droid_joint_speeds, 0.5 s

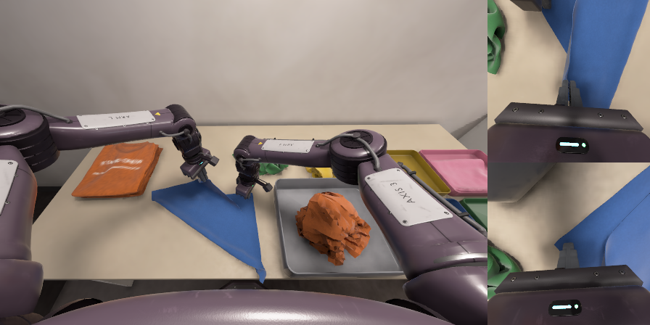R joints 80 4 -113 65 -65 1 92, 505 -24 14, -1 0 -100, -87 50 0, 0. L joints 95 32 -115 86 -64 9 22, 530 152 115, 1 -8 -100, -85 52 -4, 3. Torso joints 779. Base. Head 0 50. Camera 131 -13 689, 64 1 -77, 0 -100 -1

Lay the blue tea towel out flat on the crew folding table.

[0.00, 0.00, -0.01, -0.09, 0.01, 0.05, -0.08, 1.00, 0.19, 0.53, 0.05, 0.56, -0.11, -0.02, -0.07, 0.95, 0.000, 0.000, 0.000, 0.000, 0.00, 0.00]
